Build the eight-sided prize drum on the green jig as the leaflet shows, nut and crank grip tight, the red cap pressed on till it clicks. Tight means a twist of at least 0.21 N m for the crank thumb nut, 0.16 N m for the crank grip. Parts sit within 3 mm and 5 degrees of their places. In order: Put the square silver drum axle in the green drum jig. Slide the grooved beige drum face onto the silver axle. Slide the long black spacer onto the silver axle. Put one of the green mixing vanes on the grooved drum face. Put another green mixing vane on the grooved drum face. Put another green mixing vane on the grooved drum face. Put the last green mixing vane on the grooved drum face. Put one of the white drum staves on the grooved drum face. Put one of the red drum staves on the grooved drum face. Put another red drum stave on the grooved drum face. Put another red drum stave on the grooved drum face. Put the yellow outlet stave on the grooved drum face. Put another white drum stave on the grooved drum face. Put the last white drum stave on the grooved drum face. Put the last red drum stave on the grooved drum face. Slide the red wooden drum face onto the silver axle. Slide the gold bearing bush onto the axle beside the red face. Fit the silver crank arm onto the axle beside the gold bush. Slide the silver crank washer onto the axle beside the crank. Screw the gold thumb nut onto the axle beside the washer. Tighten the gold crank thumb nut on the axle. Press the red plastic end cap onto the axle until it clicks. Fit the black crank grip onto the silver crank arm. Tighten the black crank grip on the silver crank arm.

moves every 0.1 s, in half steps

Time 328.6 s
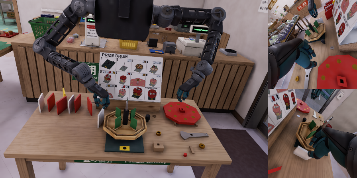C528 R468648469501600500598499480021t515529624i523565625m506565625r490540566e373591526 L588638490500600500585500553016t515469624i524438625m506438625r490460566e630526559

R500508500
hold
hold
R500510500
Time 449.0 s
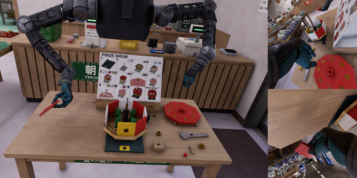C528 R408647460460507409574562473003t516536624i525553625m506555625r490543556e353562532 L596620506500600500576500565016t515469624i524438625m506438625r490460566e624516588

R511490462501542452500
R514488460502540450500
R517488459500536449500
R519490460500534449500
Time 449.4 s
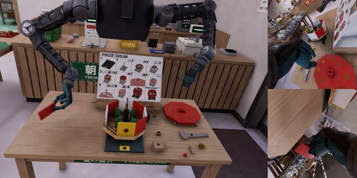C528 R410646453441526423580535451003t516536624i525553625m506555625r490543556e356569534 L596620506500600500576500565016t515469624i524438625m506438625r490460566e624516588

R523490460499532446500
R527490458500530444500
R531490460503528444500
R533488459504524442500
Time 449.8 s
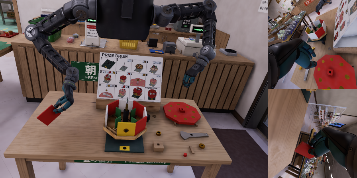C528 R415645445440549437574506433003t516536624i525553625m506555625r490543556e360575536 L596620506500600500576500565016t515469624i524438625m506438625r490460566e624516588

R537488461506522443500
R537490461508522442500
R541490462509520441500
R547490463512518440500
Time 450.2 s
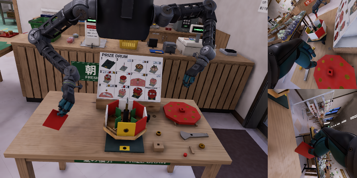C528 R424643437459577451557480421003t516536624i525553625m506555625r490543556e363581536 L596620506500600500576500565016t515469624i524438625m506438625r490460566e624516588

R551490465516514442500e516520477
R555490465519514444500t504520493i496488495e514518469
R558490464524514444500e517518463
R565492469527516446500e524524459
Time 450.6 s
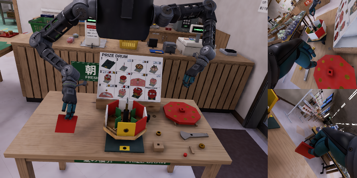C528 R436642430489593465538472412003t516536624i524554625m506554625r490543556e367585530 L596620506500600500576500565016t515469624i524438625m506438625r490460566e624516588

R572492473530518448500e533528456
R579494477535524456500e549540452
R586492481538528462500
R590492488537538473500
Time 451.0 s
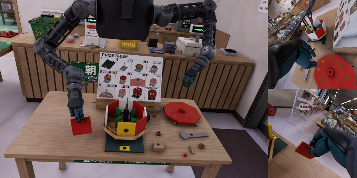C528 R453641426516598488515485402003t516536624i524554626m506554625r490543556e377593521 L596620506500600500576500565016t515469624i524438625m506438625r490460566e624516588

R585492497533546487500
R576494505528554500500
R562496509520556509500
R549496511512558514500e611536473
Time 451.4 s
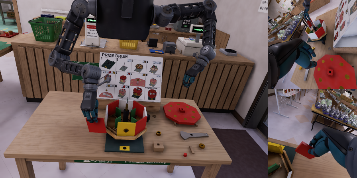C528 R467640427520598501485504401003t516536624i524554626m506554625r490543556e400605515 L596620506500600500576500565016t515469624i524438625m506438625r490460566e624516588

R541498513508560518500e606524474
R535498511506560522500e604514473
R533498515503558523500
R539500521500546521500
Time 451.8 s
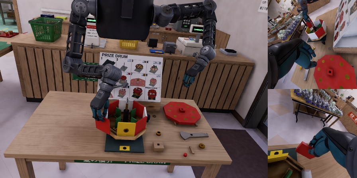C528 R476639430509600501446506416003t516536624i524554626m506554625r490543556e421609511 L596620506500600500576500565016t515469624i524438625m506438625r490460566e624516588

R544506528498532515500
R539512528499516509500
R530514524
R514510515
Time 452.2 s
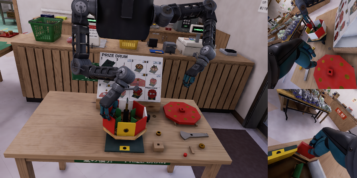C528 R484641435500600500430500429003t516536624i524554626m506554625r490543556e432609511 L596620506500600500576500565016t515469624i524438625m506438625r490460566e624516588

hold
hold
R499500497500502500500
R500500500
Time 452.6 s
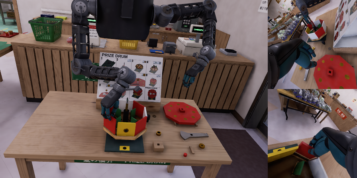C528 R484642436500600500430500429003t516536624i524554626m506554625r490543556e432609511 L596620506500600500576500565016t515469624i524438625m506438625r490460566e624516588

hold
R502502501500498500500
R505506503
R508510507500496500500
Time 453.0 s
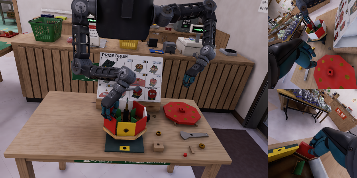C528 R485642436500600500430500429003t516536624i524554626m506554625r490543556e432609512 L596620506500600500576500565016t515469624i524438625m506438625r490460566e624516588

R511512509500496500500
R508510507500496500500
hold
R500502500
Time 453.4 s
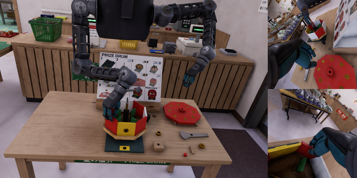C528 R486644438500600500432500427003t516536624i524554626m506554625r490543556e432610512 L596620506500600500576500565016t515469624i524438625m506438625r490460566e624516588

R500504500
R500510500
R500512500
R500512500t503519492i497488495
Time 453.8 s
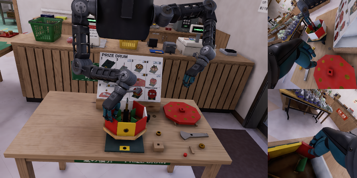C528 R486646438500600500432500427003t516536624i524554626m506554625r490543556e432610513 L596620506500600500576500565016t515469624i524438625m506438625r490460566e624516588

R500510500
R500508500
hold
hold
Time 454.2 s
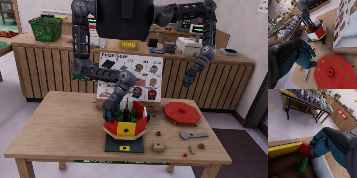C528 R486647437500600500432500427003t515537624i524554626m506554625r490543556e432610513 L596620506500600500576500565016t515469624i524438625m506438625r490460566e624516588

R501504503500500500500t502515495i498491497m500494497
Rt501505499i499497499m500498499
Rt500499500i500501500m500501500
Rt500497500i500503500m500503500
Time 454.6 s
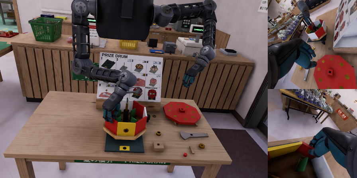C528 R486647438500600500432500427006t515535624i524555626m507555625r490543556e432610513 L596620506500600500576500565016t515469624i524438625m506438625r490460566e624516588

Rt500496500i500505500m500505500
Rt500491500i501512500m500511500r500498504
Rt500494500i500509500m500508500r500497506
Rt500498500r500497507
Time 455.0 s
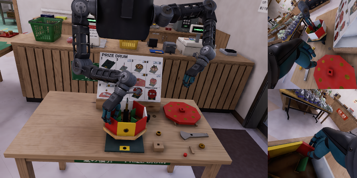C528 R486647438500600500432500427023t515527624i524565626m507565625r490540560e432610513 L596620506500600500576500565016t515469624i524438625m506438625r490460566e624516588

Rr500499506
hold
R498498499
R498488499r500501501
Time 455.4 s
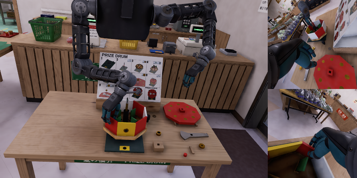C528 R486647438500600500432500427022t515529624i524566626m507565625r490540565e432610513 L596620506500600500576500565016t515469624i524438625m506438625r490460566e624516588

R498474499
R496454500e493498489
R486442501500496500500e482498487
R456446504500488500500e453500498
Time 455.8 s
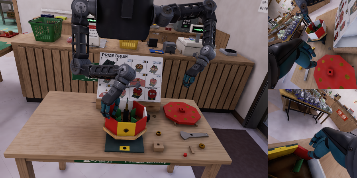C528 R484637438500600499433500426022t515529624i524566626m507565625r490540566e431610511 L596620506500600500576500565016t515469624i524438625m506438625r490460566e624516588

R426460508500482500500e423500513
R405476512500474500500
R396484511500472500500
R392492511502470501500
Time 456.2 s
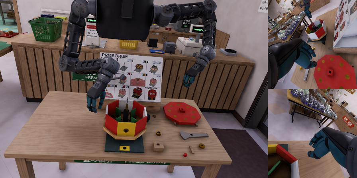C528 R465632440500600499447499415022t515529624i524566626m507565625r490541566e412609516 L596620506500600500576500565016t515469624i524438625m506438625r490460566e624516588

R392496511500470500500
R392498511500470500500e372456543
R392500511500470500500
R392502511501470498500
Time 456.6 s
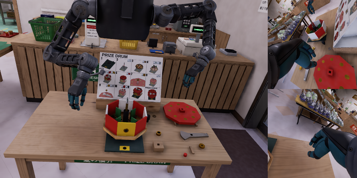C528 R446632441500600499464499407022t515529624i524566626m507565625r490541566e386601525 L596620506500600500576500565016t515469624i524438625m506438625r490460566e624516588

R395506513501470498500
R403514510500476500500
R417520507500486500500
R447526504500494500500
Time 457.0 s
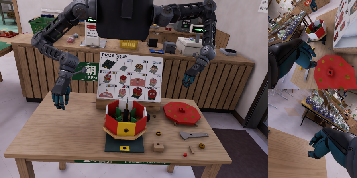C528 R425635443501600500481500402022t515529624i524566626m507565625r490541566e367585534 L596620506500600500576500565016t515469624i524438625m506438625r490460566e624516588

R475526504
R492518502
hold
hold
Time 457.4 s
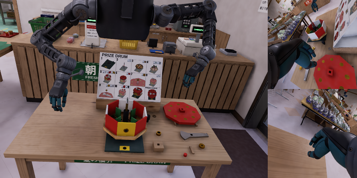C528 R423638444501600499481500402022t515529624i524566626m507565625r490541566e365583536 L596620506500600500576500565016t515469624i524438625m506438625r490460566e624516588

hold
hold
R500498500 L500498500
R500488500e496484495 L500488500e500488500
R500476500e496470495 L500476500e500476500
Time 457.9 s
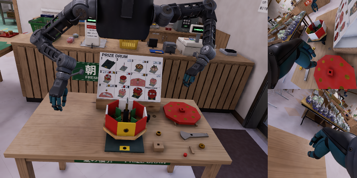C528 R423636444501600500481500402022t515529624i524566626m507565625r490541566e365582536 L596619506500600500576500565016t515469624i524438625m506438625r490460566e624516588

R500462500e499460497 L500464500e500462500
R500454500e500458500 L500454500e499456502
R500446500e498454499 L500446500e497452505
R500448500e498454499 L500446500e497452505
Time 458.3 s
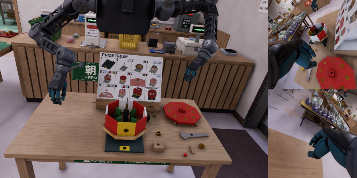C528 R423627444501600500481500402022t515529624i524566626m507565625r490541566e365574536 L596609506500600500576500565016t515469624i524438625m506438625r490460566e624507589

R500452500e500456500 L500452500e499454502
R500456500e500456500 L500456500e500456500
R500460500e500458500 L500460500e501458498
R500462500e500458500 L500462500e501460498
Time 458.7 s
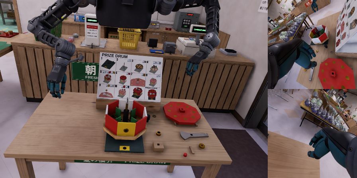C528 R423618444501600500481500402022t515529624i524566626m507565625r490541566e365565536 L596600506500600500576500565016t515469624i524438625m506438625r490460566e624498589

R500460500e500458500 L500460500e501458498
R500456500e500458500 L500456500e500456500
R500458500e500458500 L500458500e500458500
R500458500e500458500 L500458500e499458502
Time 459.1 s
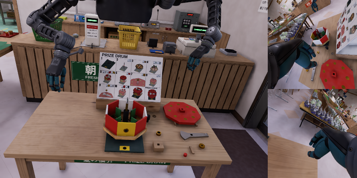C528 R423609444501600500481500402022t515529624i524566626m507565625r490541566e365556536 L596591506500600500576500565016t515469624i524438625m506438625r490460566e624489589

R500458500e501458498 L500458500e500458500
R500456500e501458498 L500458500e500458500
R500460500e500458500 L500460500e500460500
R500460500e502458501 L500460500e500460500
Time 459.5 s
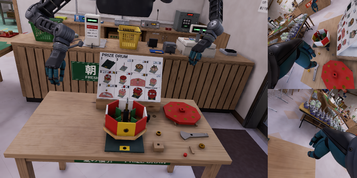C528 R423601444501600500481500402022t515529624i524566626m507565625r490541566e365548536 L596583506500600500576500565016t515469624i524438625m506438625r490460566e624481589

R500464500e502458501 L500462500e502460497
R500470500e503460502 L500470500e504462493
R500482500e502474501 L500482500e503476495
Re502490501
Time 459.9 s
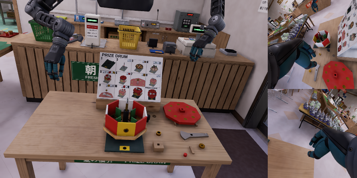C528 R423596444501600499481500402022t515529624i524566626m507565625r490541566e365540536 L596578506500600500576500565016t515469624i524438625m506438625r490460566e624474588

hold
hold
hold
B508499500
B523496500
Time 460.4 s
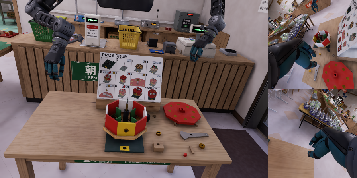C528 R423596443501600500481500402022t515529624i524566626m507565625r490541566e365540535 L596578505500600500576500565016t515469624i524438625m506438625r490460566e624474587

B540494500
B549493500
B547493499
B536494499
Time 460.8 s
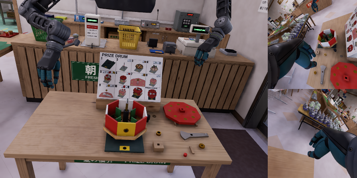C528 R423595423501600499481499402022t515529624i524566626m507565625r490541566e366540518 L597578485500600500576500565016t515469624i524438625m506438625r490460566e625474570

B519497499
B505499494
B498500481
B498500463
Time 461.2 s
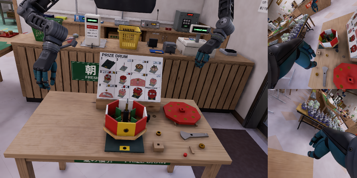C528 R420596423501600500478500403022t515529624i524566626m507565625r490541566e366540515 L596578479500600500578500562016t515469624i524438625m506438625r490460566e626474562

B499500448
B500500436
B500500429
B500500426
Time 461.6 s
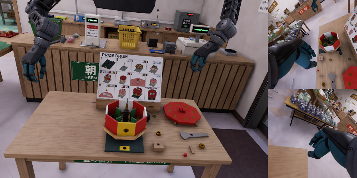C528 R404596435501600499463500407022t515529624i524566626m507565625r490541566e364540537 L586578463500600500587500549016t515469624i524438625m506438625r490460566e629474539

B500500429
B500500435
B500500446
B500500461
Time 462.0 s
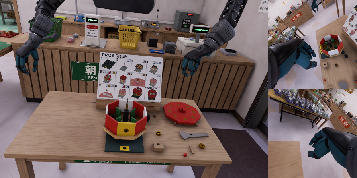C528 R386595454501600499445500416022t515529624i524566626m507565625r490541566e367540559 L570578445500600500595500531016t515469624i524438625m506438625r490460566e627474513

B500500479
hold
hold
hold
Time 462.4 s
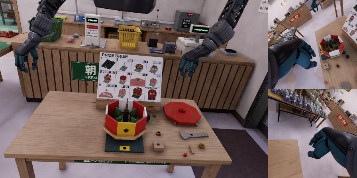C528 R384595456500600499443500418022t515529624i524566626m507565625r490541566e368540564 L568578444500600500596500529016t515469624i524438625m506438625r490460566e627474507

hold
hold
L502490504t500512500i500488500m500488500
L506480513500502500500t500517500i500483500m500483500
L519478539500506500500
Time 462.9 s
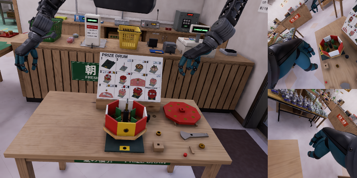C528 R384595456500600499443500418022t515529624i524566626m507565625r490541566e368540564 L569575445500600500596500528041t515481625i524425625m506425625r490460566e626472509

L532486568500514500500
L543500588500530500500
L547514597500544500500
L549526598502552501500
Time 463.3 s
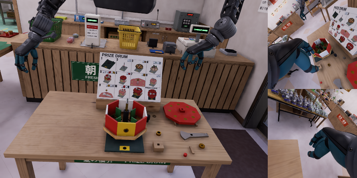C528 R384595456500600499443500418022t515529624i524566626m507565625r490541566e368540564 L577576463500600499600500505050t515486624i524421625m506421625r490460566e624467521

L551534599502556501500
L549540598502558501500
L547546597501558498500
L545556594501556498500
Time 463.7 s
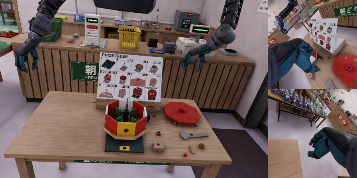C528 R384595456500600499443500418022t515529624i524566626m507565625r490541566e368540564 L587584483500600499594500466050t515486624i524421625m506421625r490460566e624466524

L543564588503556499500
L541572580503556499500
L535580571501558498500
L529592561500556500500
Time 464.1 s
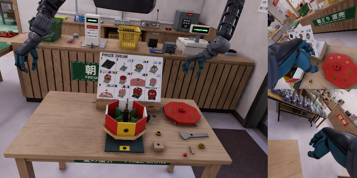C528 R384595456500600499443500418022t515529624i524566626m507565625r490541566e368540564 L594600499500600500574500432050t515486624i524421625m506421625r490460566e626471516

L523600551500556500500
L521606540501556498500
L515608530501556498500
L511612520500556500500
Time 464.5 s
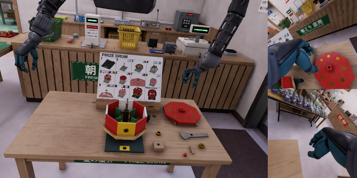C528 R384595456500600499443500418022t515529624i524566626m507565625r490541566e368540564 L598622507500600501542501409050t515486624i524421625m506421625r490460566e627487499

L507614516500556500500
L505614512499552497500
L502612508499544497500
L501606505498528499500
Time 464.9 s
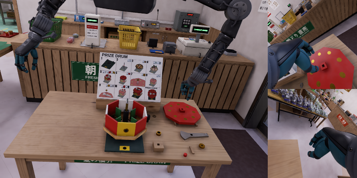C528 R384595456500600499443500418022t515529624i524566626m507565625r490541566e368540564 L599642509500600500512500401050t515486624i524421625m506421625r490460566e621509484

L502598501500514500500e452590460
L502574501
L499550497
L502522501
